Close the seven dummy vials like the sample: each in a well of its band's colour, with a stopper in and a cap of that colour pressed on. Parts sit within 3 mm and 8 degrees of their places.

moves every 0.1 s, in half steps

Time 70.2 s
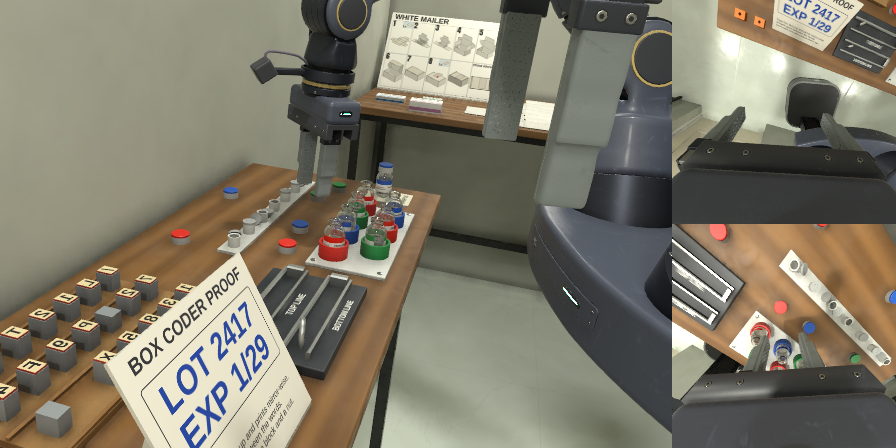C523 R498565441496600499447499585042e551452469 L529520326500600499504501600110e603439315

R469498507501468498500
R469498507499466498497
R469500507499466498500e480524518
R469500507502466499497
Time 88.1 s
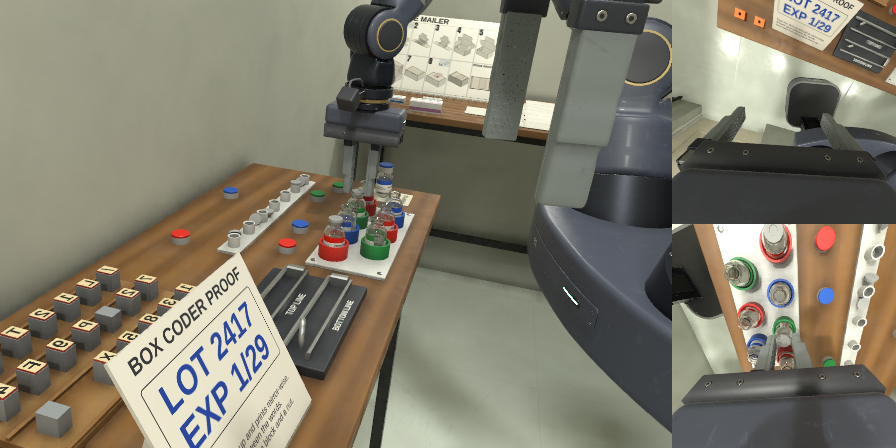C523 R516572461501600501404501527027e560453485 L529520326500600499504501600110e603439315

hold
hold
hold
R502486501
R499474504
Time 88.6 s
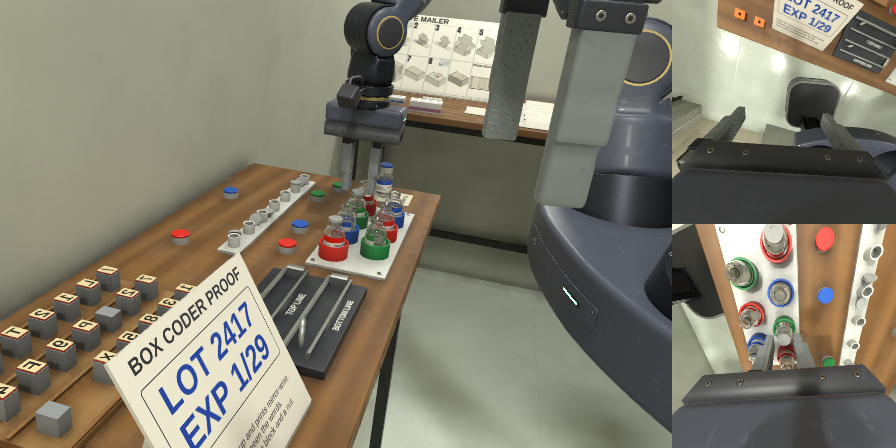C523 R516571461501600501404501527027e560453485 L529520326500600499504501600110e603439315

R489474518
R475482535
R459490550
R451496561
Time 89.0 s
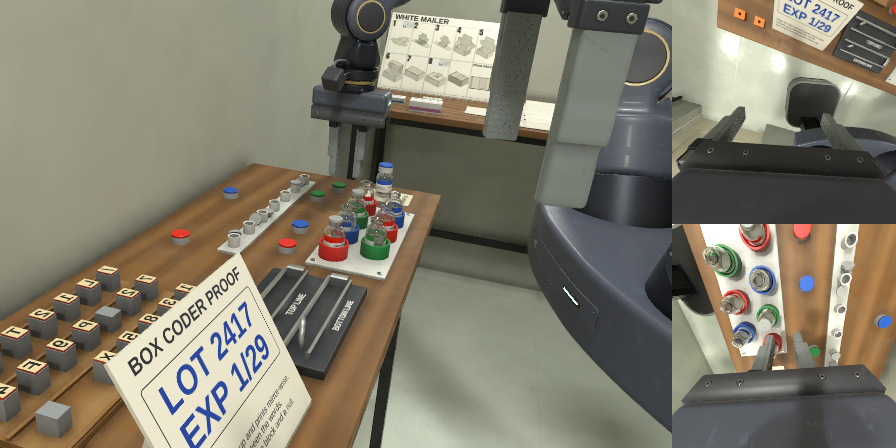C523 R509567469501600501404501527027e562453487 L529520326500600499504501600110e603439315

R446498569
R446498571
R447498573
R450502569
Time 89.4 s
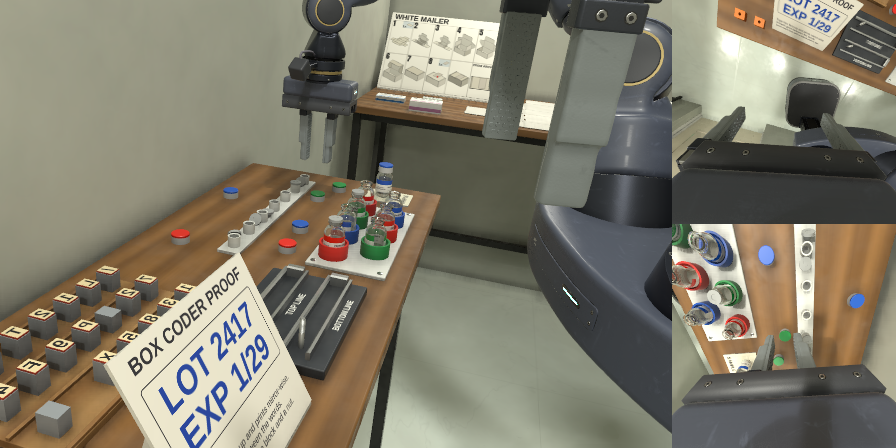C523 R498567485502600500404501527027e559459492 L529520326500600499504501600110e603439315

R454510562
R463520549
R480536529
R495548510
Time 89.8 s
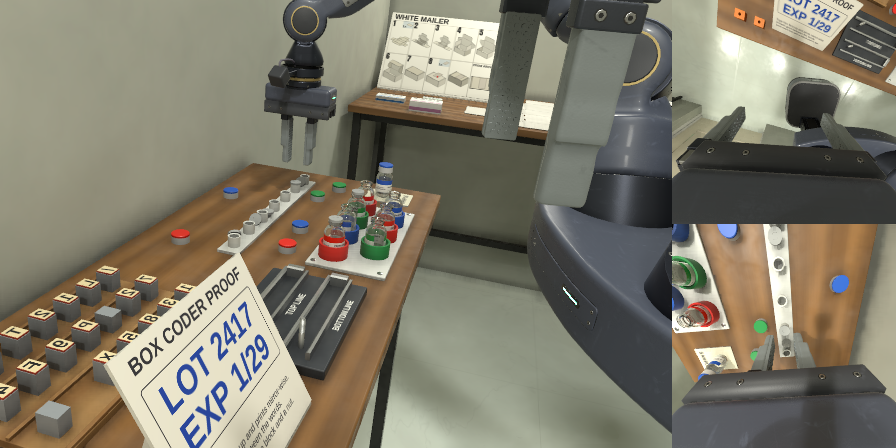C523 R491574494502600500404502527027e553466496 L529520326500600499504501600110e603439315

R501546502
R502540501
R502530499
R501522498
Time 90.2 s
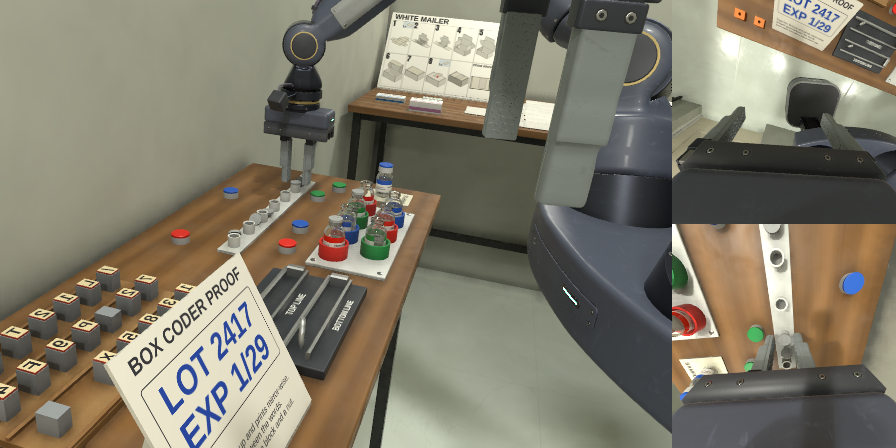C523 R491582494502600501404501527027e550471497 L529520326500600499504501600110e603439315

hold
R502502499
hold
hold
R502498499500500500497
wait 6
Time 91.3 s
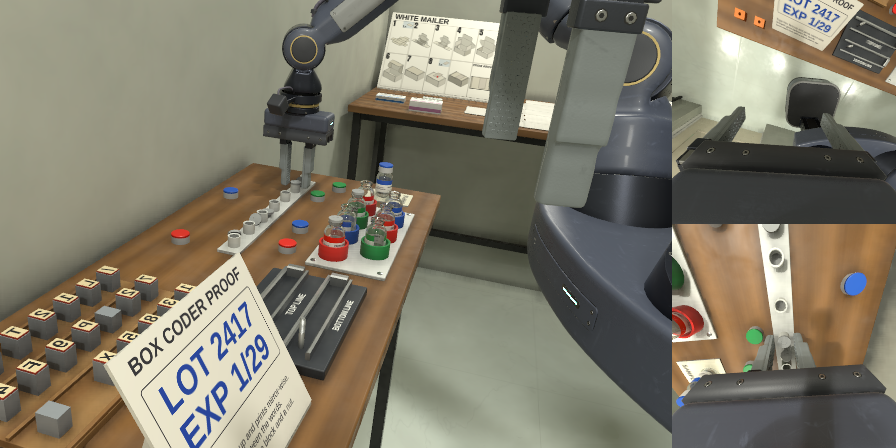C523 R491583494501600501404501527027e549472497 L529520326500600499504501600110e603439315

hold
R502498499500500500497
hold
R502498499500500500497
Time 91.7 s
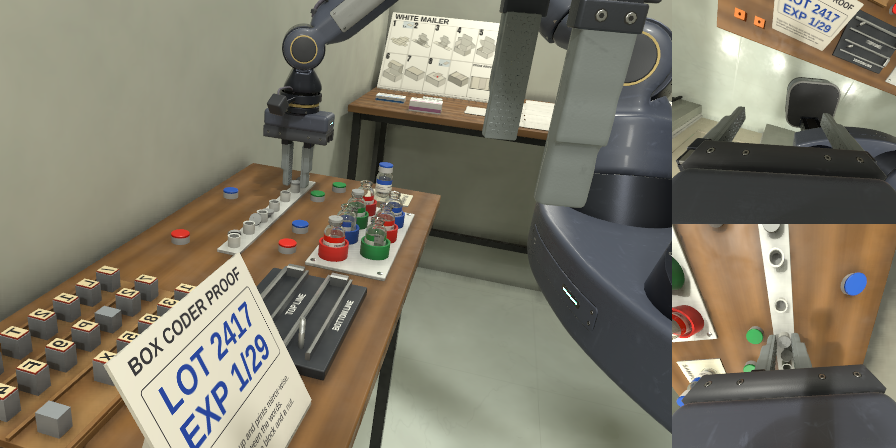C523 R491583494502600501404501527018e549472497 L529520326500600499504501600110e603439315

hold
R502500499501500502497
hold
hold
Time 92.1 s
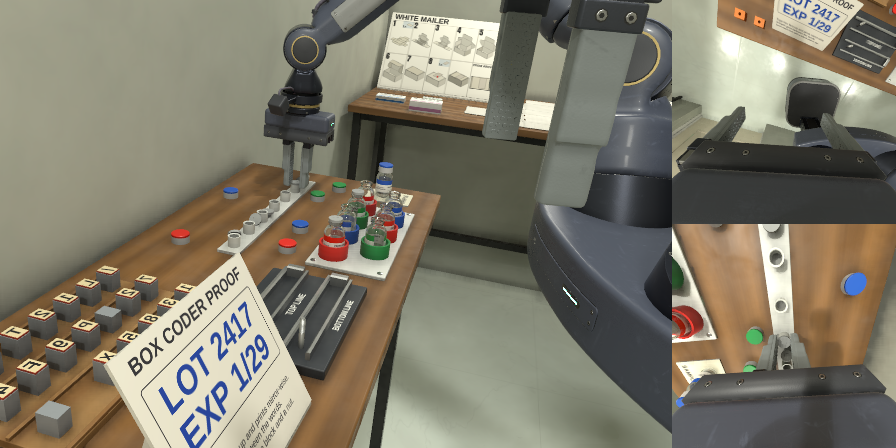C523 R491583494501600501404501527018e549472497 L529520326500600499504501600110e603439315

hold
R502490499
R502482499
R502472499
R504466499
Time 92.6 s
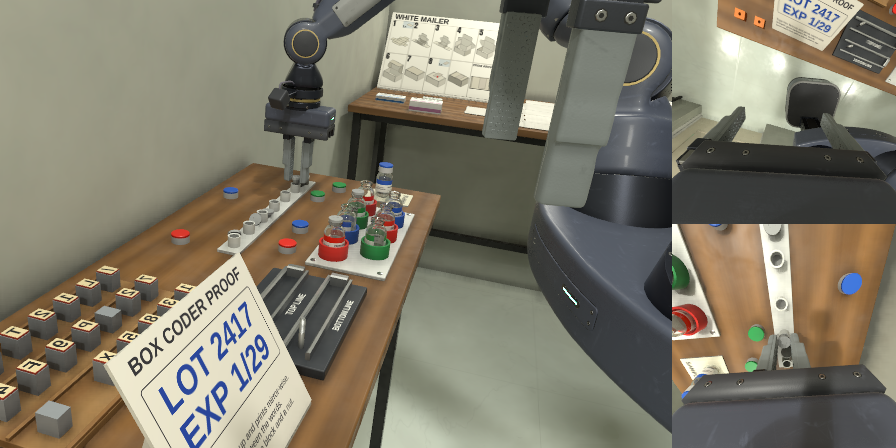C523 R491580494501600501404501527018e551470496 L529520326500600499504501600110e603439315

R502456499
R504450499
R513446494
R529450485
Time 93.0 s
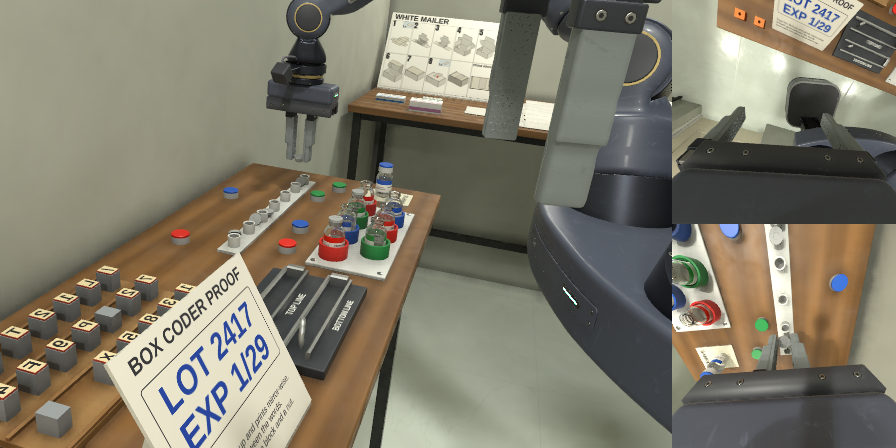C523 R492570493501600501404500527018e555464495 L529520326500600499504501600110e603439315

R546468472
R559488461
R563498460
R559500461
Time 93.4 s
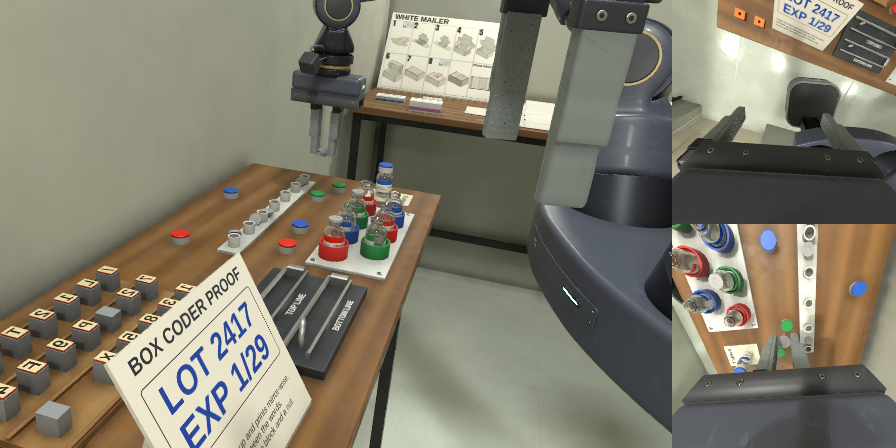C523 R504566486501600501404500527018e563456492 L529520326500600499504501600110e603439315

R554500465e526482496
R548498467
R544500472
R539500476
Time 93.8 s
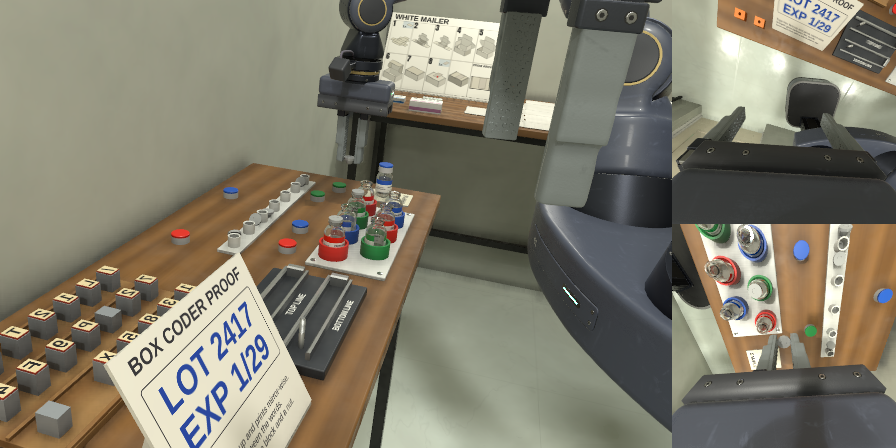C523 R514566479501600501404500527018e568452491 L529520326500600499504501600110e603439315

R538500480
R530504483498500499500
R519512488
R511518495
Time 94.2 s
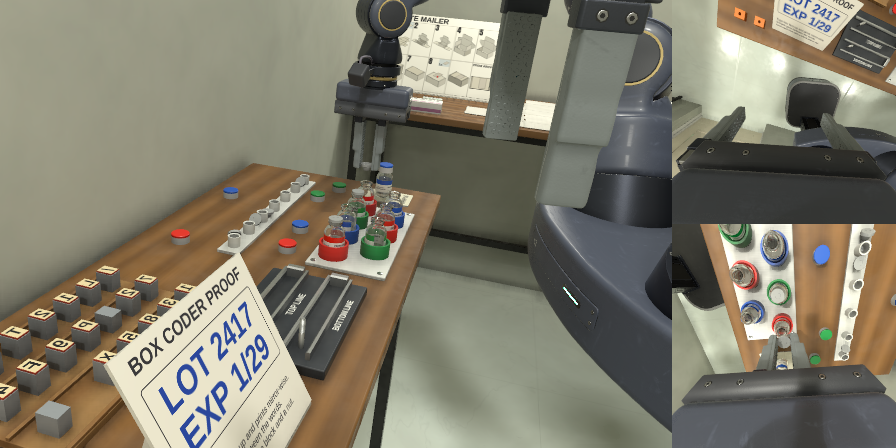C523 R520567475501600500404501527018e570450490 L529520326500600499504501600110e603439315

R506518498
R504514501
R502508499
hold
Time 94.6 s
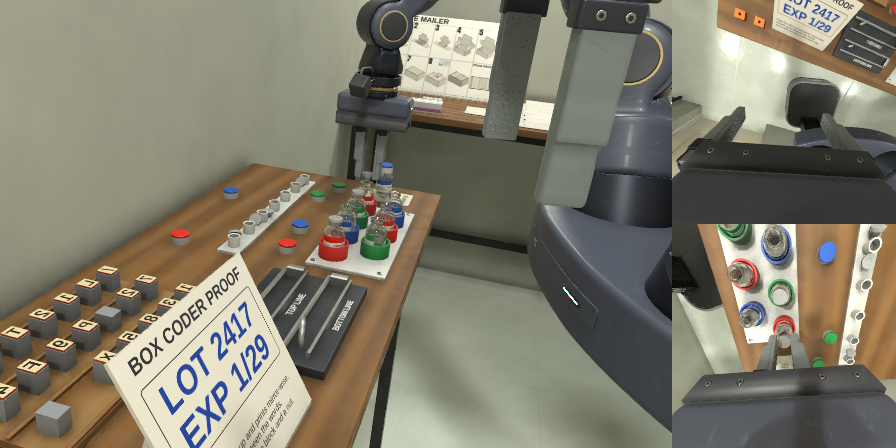C523 R520570475501600500404501527018e568452490 L529520326500600499504501600110e603439315

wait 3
R502500499
hold
R502502499
R502504499
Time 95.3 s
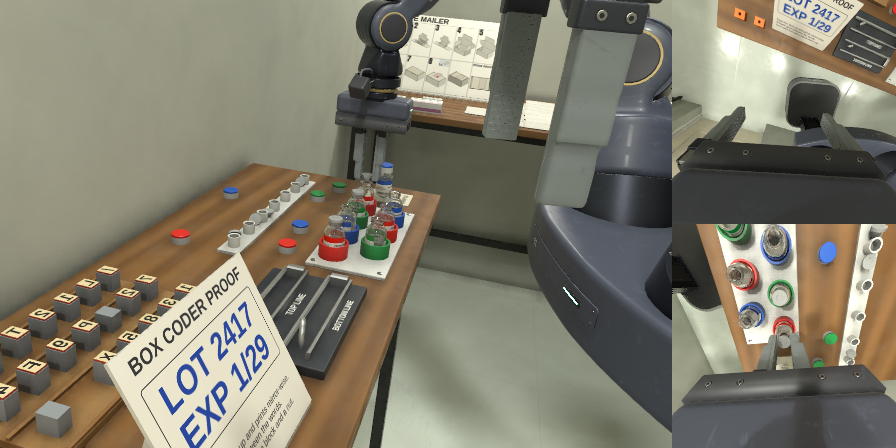C523 R520571475501600500404501527018e568452490 L529520326500600499504501600110e603439315

R502504499
R502502499
R502502499
R502504499
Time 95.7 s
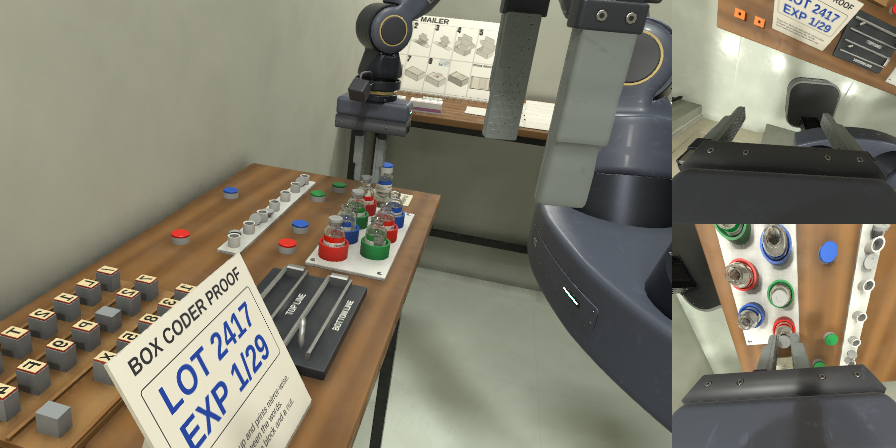C523 R520572475501600500404501527018e567452490 L529520326500600499504501600110e603439315

hold
R501502498
hold
hold
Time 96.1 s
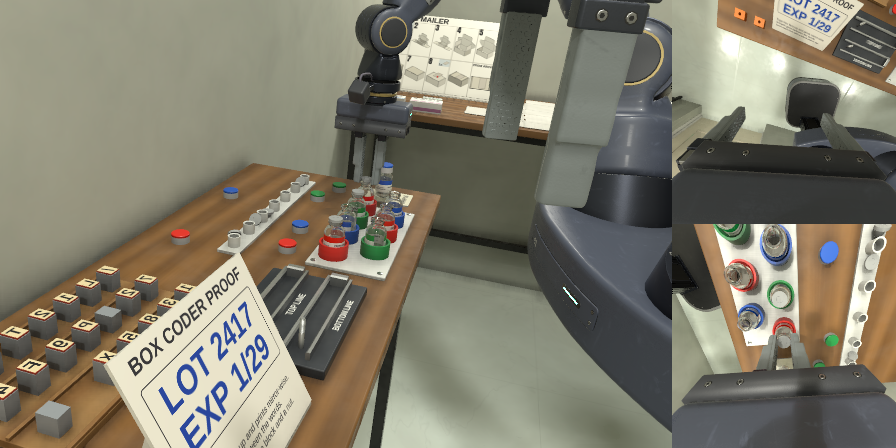C523 R520572475501600500404501527018e567453490 L529520326500600499504501600110e603439315

hold
hold
R502500499500500500509
hold
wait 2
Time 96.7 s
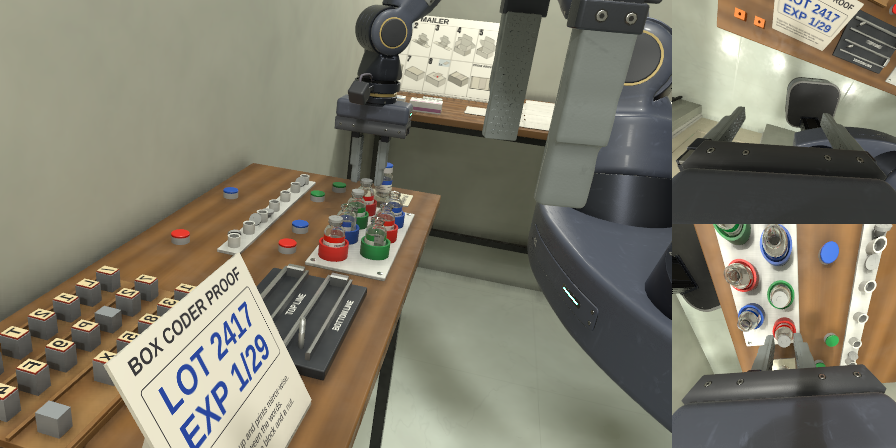C523 R520573475501600500404501527027e567453490 L529520326500600499504501600110e603439315

hold
hold
R502486499
R498474499
R479476494
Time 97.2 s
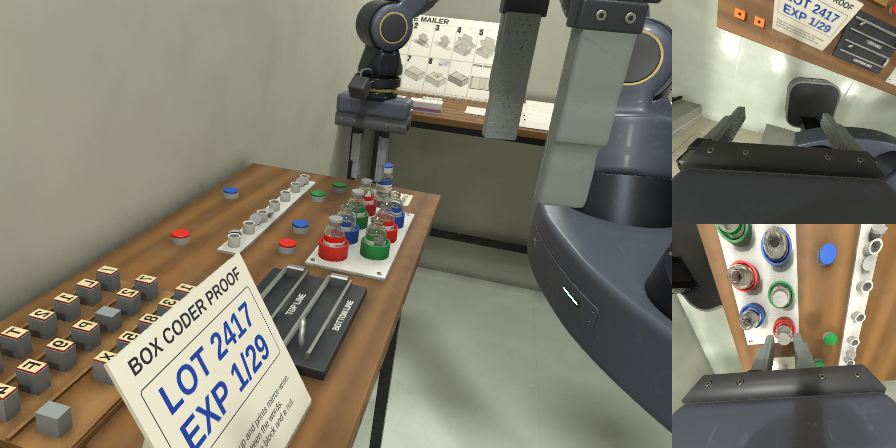C523 R520570474501600500404501527027e568452490 L529520326500600499504501600110e603439315

R458482486
R439492479
R425496474
R419498472
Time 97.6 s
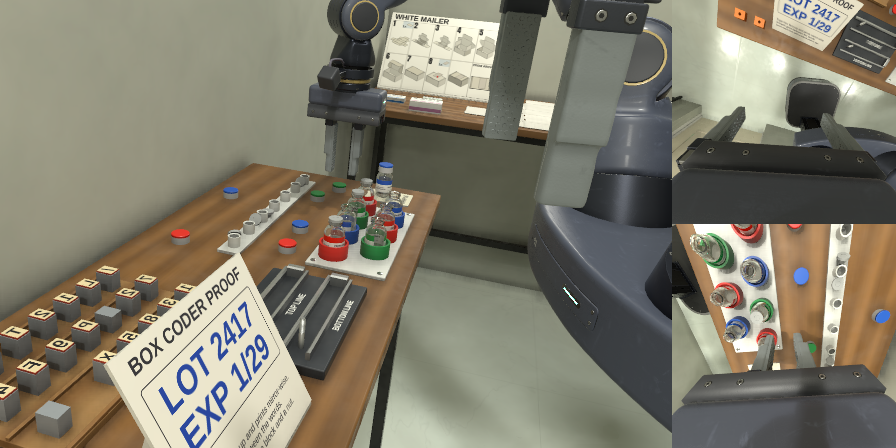C523 R507568470502600500404501527027e561455489 L529520326500600499504501600110e603439315

R419498472
R417498473
R419502474
R432516477
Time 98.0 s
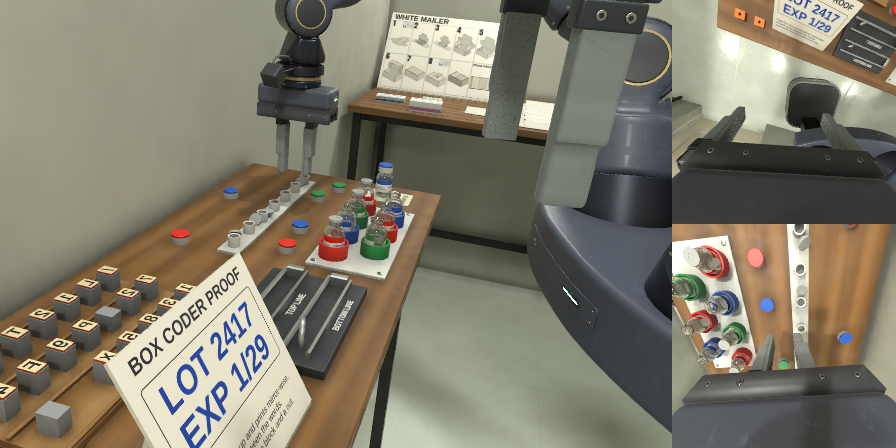C523 R489568465502600500404502527027e549463485 L529520326500600499504501600110e603439315

R448530480
R472544492
R493548498
R502546501501500502500
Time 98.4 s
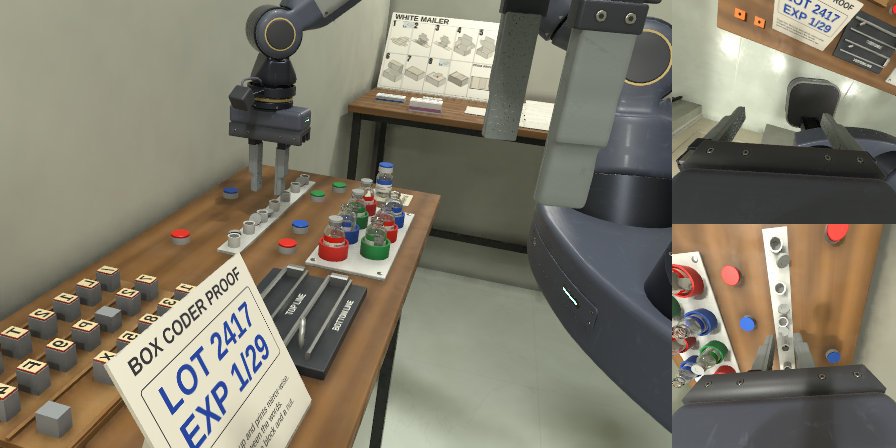C523 R482577462502600500404502527027e540470483 L529520326500600499504501600110e603439315

R504540501
R502532501
R501520502
R501510502
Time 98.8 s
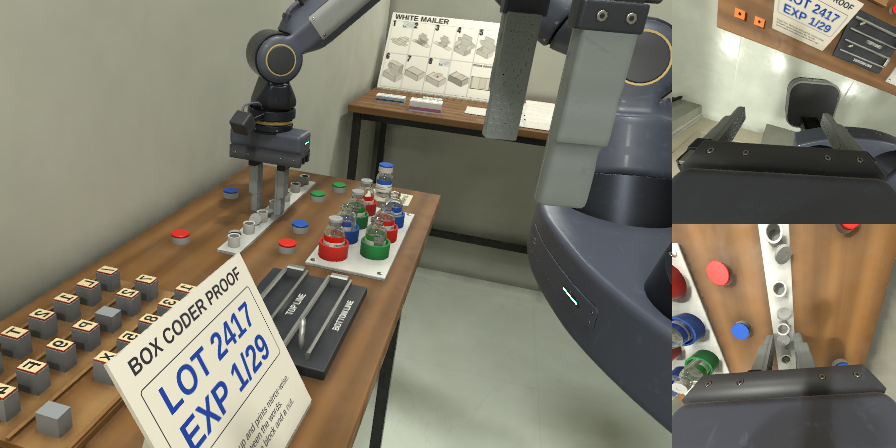C523 R482584463501600500404501527027e537474483 L529520326500600499504501600110e603439315

hold
hold
R503500497
hold
hold
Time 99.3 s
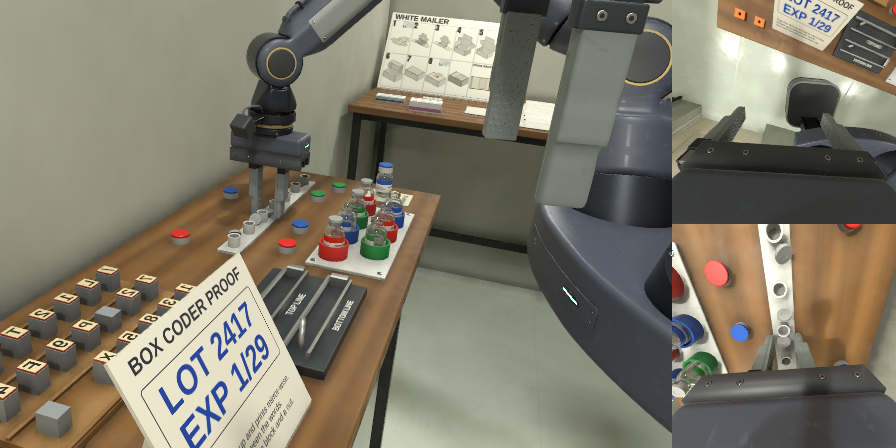C523 R482585462501600500404501527027e537474483 L529520326500600499504501600110e603439315

R502498499500500500497
hold
hold
R502498499500500500497
hold
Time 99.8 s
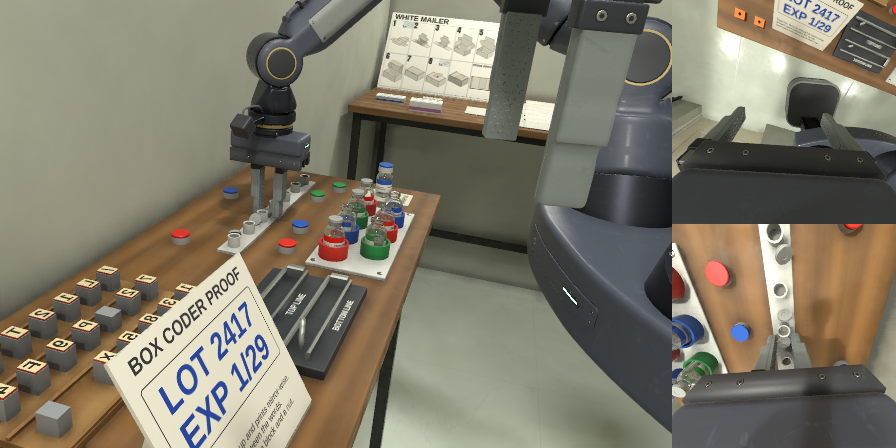C523 R482585462501600500404501527021e537474483 L529520326500600499504501600110e603439315

R502498499500500500497
hold
R502500499500500500497
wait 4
R501490502
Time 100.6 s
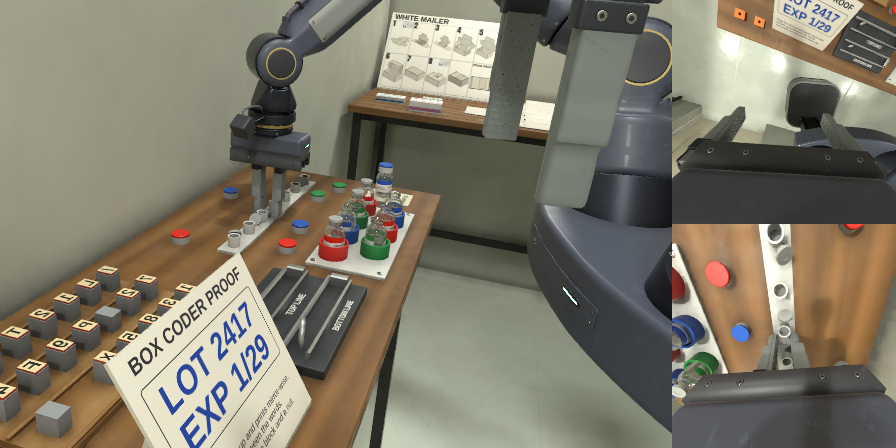C523 R482585462501600500404501527018e537474483 L529520326500600499504501600110e603439315

R501482502
R503472503
R505466503
R506456505
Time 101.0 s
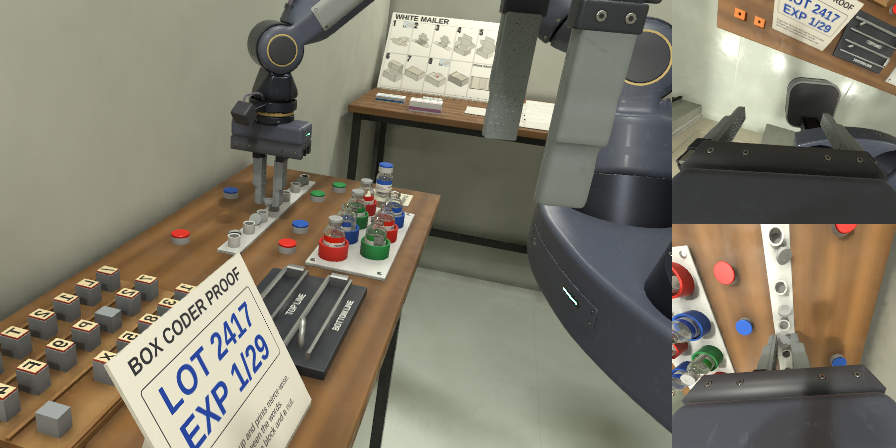C523 R482579463501600500404501527018e540471483 L529520326500600499504501600110e603439315

R504446505
R511440501
R521442494
R542462481
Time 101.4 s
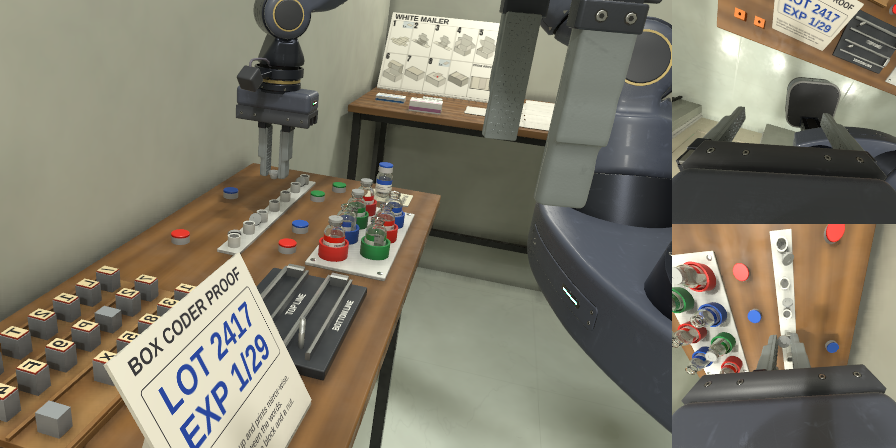C523 R485567463501600500404501527018e546464483 L529520326500600499504501600110e603439315

R562484469
R566496463
R562496463e524476495
R554498465
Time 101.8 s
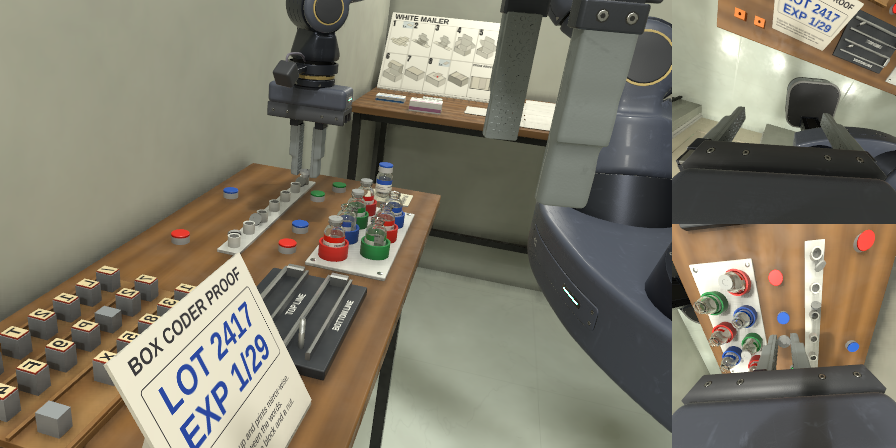C523 R497565455501600501404501527018e552457482 L529520326500600499504501600110e603439315

R553500467
R548500473
R543500477
R537502478
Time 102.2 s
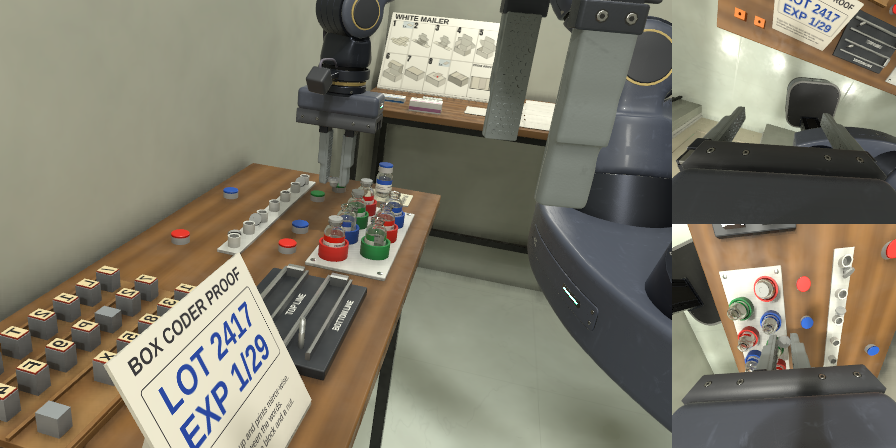C523 R508566449501600501404501527018e556453480 L529520326500600499504501600110e603439315

R532506482
R522514489
R511520495
R506518498
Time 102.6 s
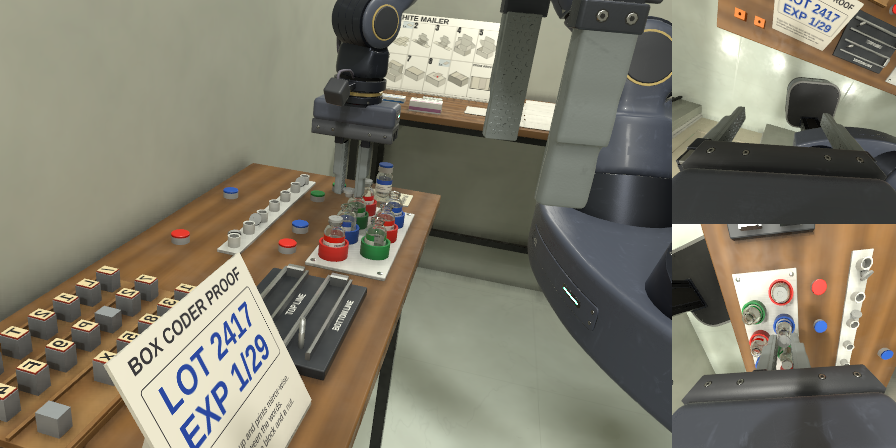C523 R512569446501600500404501527018e555453479 L529520326500600499504501600110e603439315

R504512499
R502506499
hold
hold
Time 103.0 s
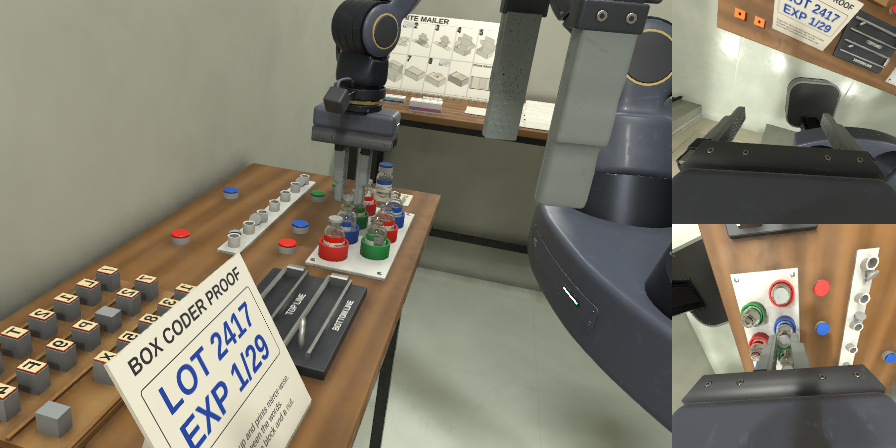C523 R512570446501600500404501527018e554454478 L529520326500600499504501600110e603439315

R502500501
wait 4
R500500500
R500502500
R500504500
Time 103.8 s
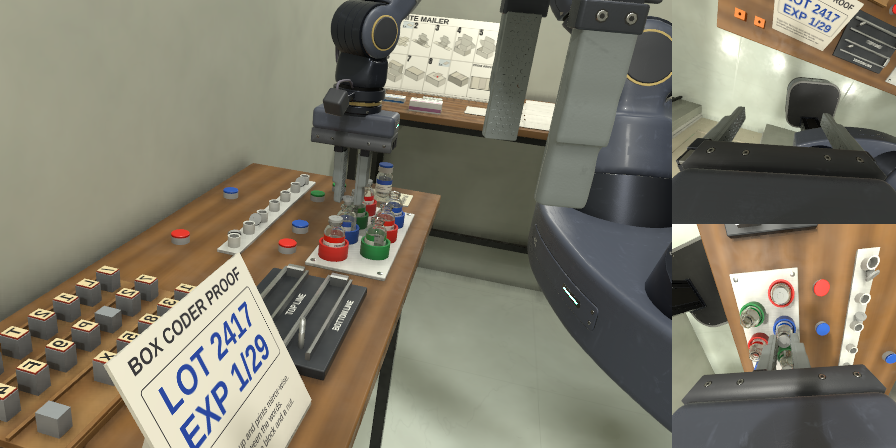C523 R512571446501600500404501527018e553454478 L529520326500600499504501600110e603439315

hold
R502502501
R502502501
R502502499
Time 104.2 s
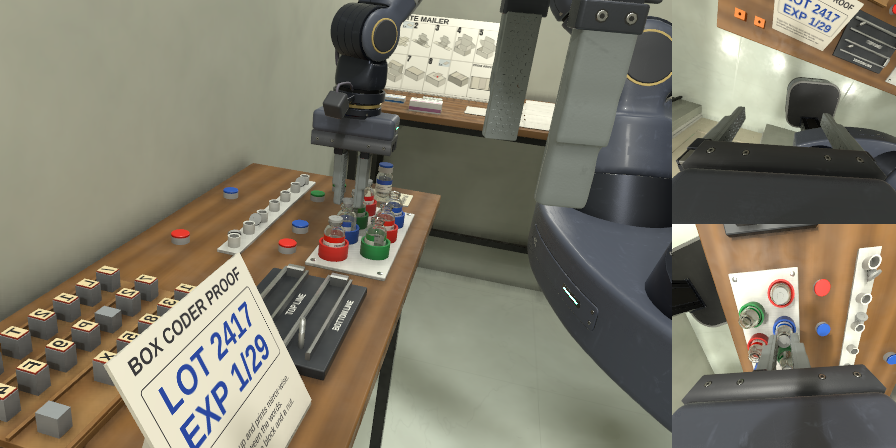C523 R512572446501600500404501527018e553454478 L529520326500600499504501600110e603439315

R500502500
R500502500
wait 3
R502498501500500500509
hold
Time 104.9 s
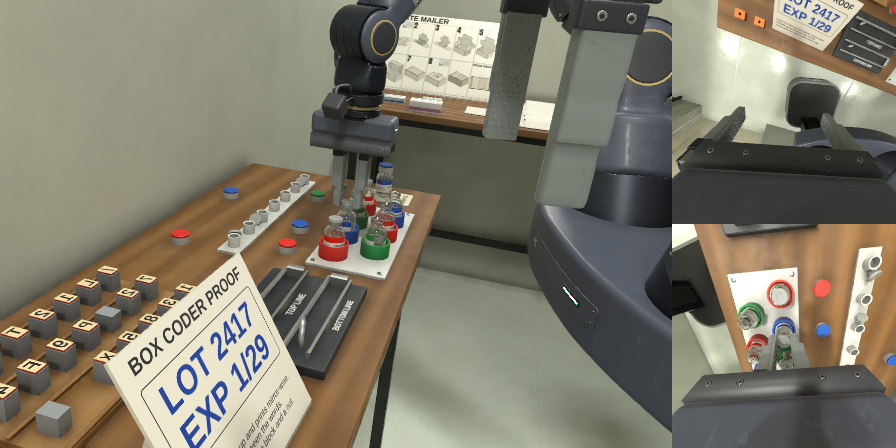C523 R512572446501600500404501527018e552455478 L529520326500600499504501600110e603439315

hold
R502500499
hold
hold
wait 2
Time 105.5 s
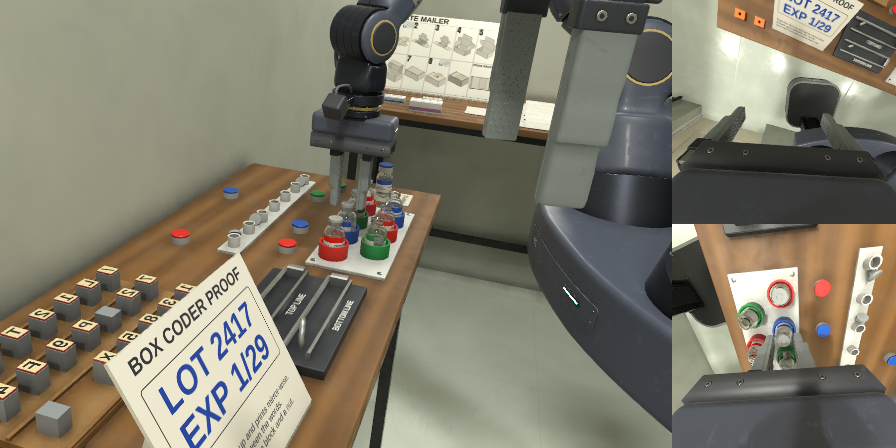C523 R512572446501600500404501527027e552455478 L529520326500600499504501600110e603439315

R502484501
R500472500
R484472503506500500500
R467480508513500496500
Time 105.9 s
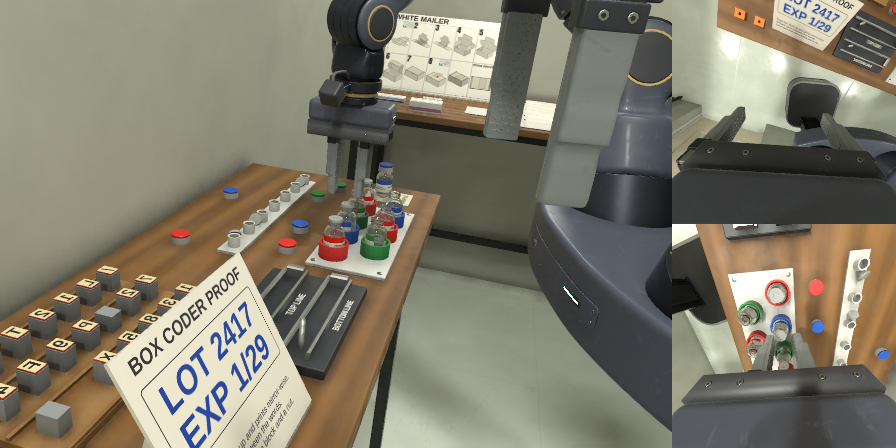C523 R510567447502600504404501527027e554453478 L529520326500600499504501600110e603439315

R447488512521502494500
R432496516527502492500
R420498518531500493500
R418498520531500493500
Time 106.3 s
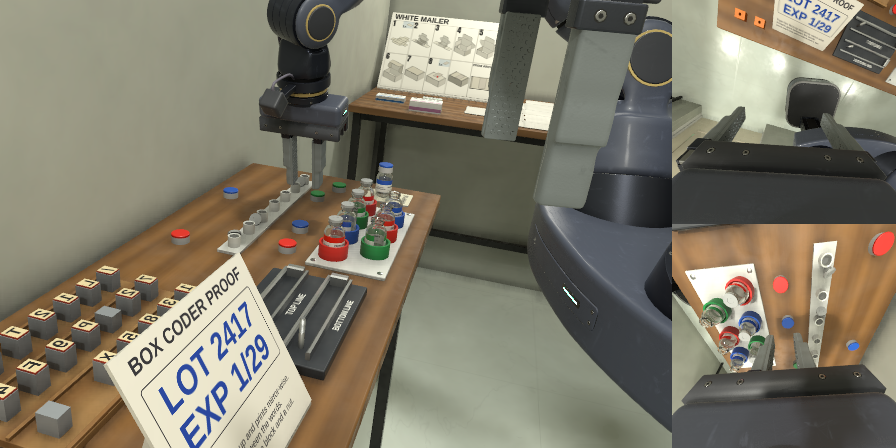C523 R494567450508597523404502528027e543459470 L529520326500600499504501600110e603439315

R422498519531502493500
R430502517529502493500
R447518512522500496500
R464534507514500498500
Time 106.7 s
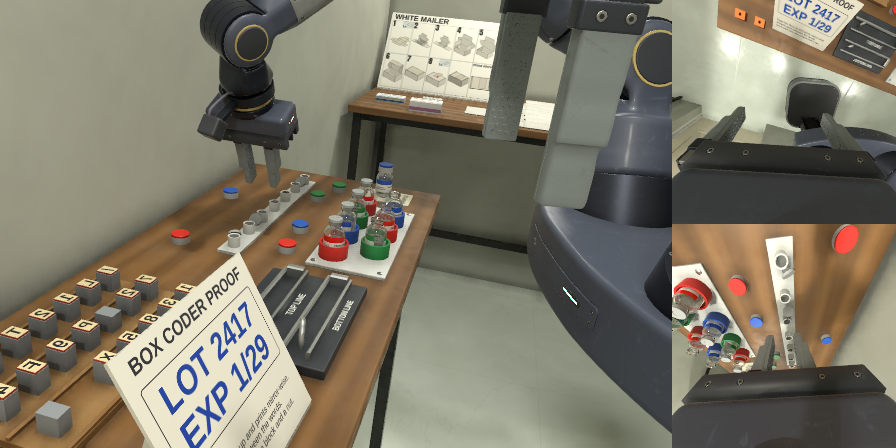C523 R480569453514590541404501529027e531470459 L529520326500600499504501600110e603439315

R485542505
R496546501502500499500
R501542502
R502534501e488524502
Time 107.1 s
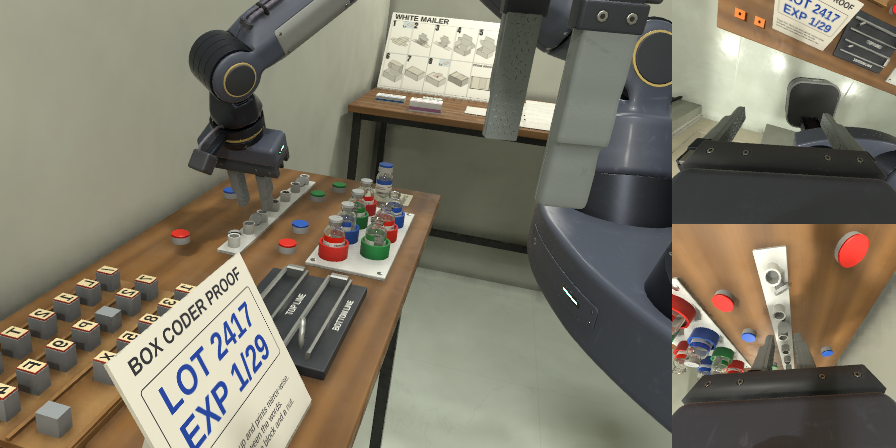C523 R479579454515589542404502530027e527477456 L529520326500600499504501600110e603439315

R502526499
R504516499
R502508499
hold
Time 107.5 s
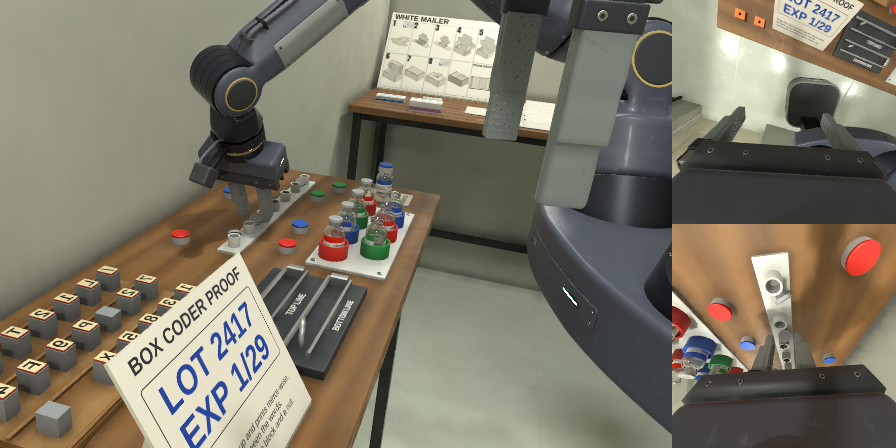C523 R479582453514590542404502530027e525480457 L529520326500600499504501600110e603439315

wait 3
R502502501
R502506501
R501510502
R500510500
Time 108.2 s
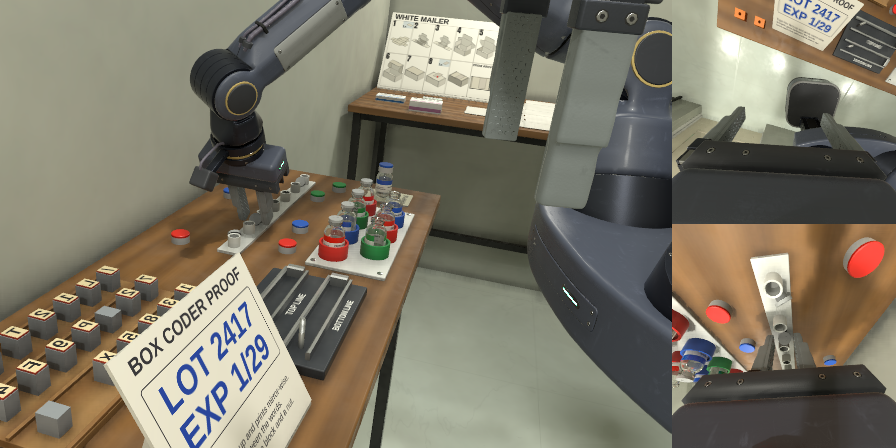C523 R479583453514590542404501529027e525481456 L529520326500600499504501600110e603439315

hold
hold
hold
R501500502
R501500504
